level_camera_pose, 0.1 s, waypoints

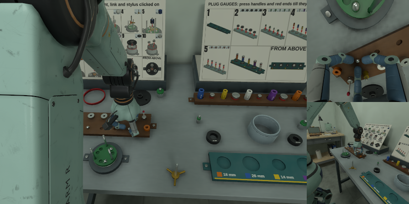R -100 571 421, 0 100 0, -50 0 87, 22, tips 0 -19 133, 16 10 133, -17 9 133. Base. Camera 1467, -2 72 69, 100 2 0
R475643355500600500450500587022t500500500i500500500m500500500 B500500500

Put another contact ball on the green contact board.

R475643355500600500450500586021
